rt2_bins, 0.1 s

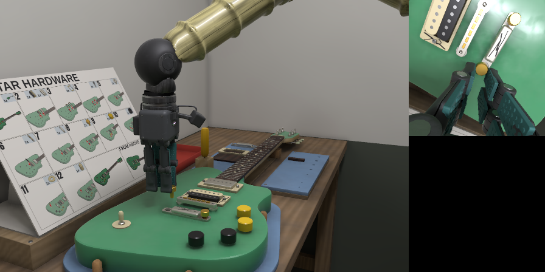R 792 -100 105, 0 0 -100, -10 100 0, 16. Base. Camera 469 568 379, 32 -92 -24, -94 -33 0

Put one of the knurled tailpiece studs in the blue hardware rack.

0 120 110 130 128 128 126 230 128 128 128
